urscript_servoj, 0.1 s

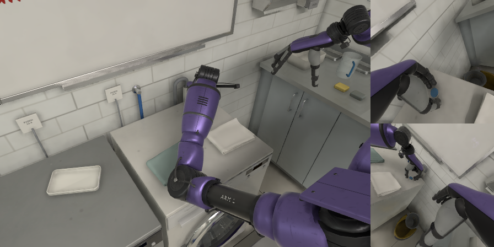R joints 82 58 -55 129 73 -87 45, 650 -301 234, 0 0 -100, 94 35 0, 168, tips 26 -18 216, 37 182 218, 7 183 219, -22 184 213, -49 181 180. L joints 61 15 -46 87 39 -81 17, 891 55 27, 0 0 -100, -86 50 0, 54, tips 27 -43 217, 41 -123 219, 11 -123 219, -17 -70 115, -37 -68 104. Torso joints 404. Camera 60 766 898, 61 -43 -67, -57 -82 1
servoj([1.4385, 1.0198, -0.9651, 2.2451, 1.2673, -1.5212, 0.7863]) # right
rq_move(0) # right
set_thumb([0.026, -0.018, 0.216]) # right
set_index([0.037, 0.182, 0.218]) # right
set_middle([0.007, 0.183, 0.219]) # right
set_ring([-0.022, 0.184, 0.213]) # right
set_little([-0.049, 0.181, 0.180]) # right
servoj([1.0706, 0.2580, -0.8033, 1.5161, 0.6894, -1.4199, 0.3032]) # left
rq_move(173) # left
set_thumb([0.027, -0.043, 0.217]) # left
set_index([0.041, -0.123, 0.219]) # left
set_middle([0.011, -0.123, 0.219]) # left
set_ring([-0.017, -0.070, 0.115]) # left
set_little([-0.037, -0.068, 0.104]) # left
set_torso([0.404])

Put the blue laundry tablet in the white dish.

servoj([1.0717, 0.2591, -0.8009, 1.5111, 0.6923, -1.4164, 0.2986]) # left
rq_move(192) # left
set_thumb([0.027, -0.047, 0.216]) # left
set_index([0.041, -0.120, 0.219]) # left
set_middle([0.011, -0.120, 0.219]) # left
set_ring([-0.017, -0.071, 0.113]) # left
set_little([-0.037, -0.069, 0.102]) # left
